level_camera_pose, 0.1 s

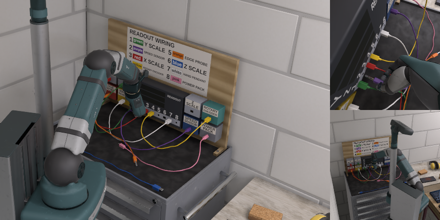R -66 1034 1862, -27 65 71, 49 73 -48, 2, tips 17 28 125, 18 49 120, 5 40 64. Base. Camera 1118, 3 48 88, 100 -6 0
R483758716473565571549573452002t500500500i500500500m500500500 B500500500

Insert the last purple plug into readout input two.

R484760716472565570550573452000t502520494i502489495m500500501
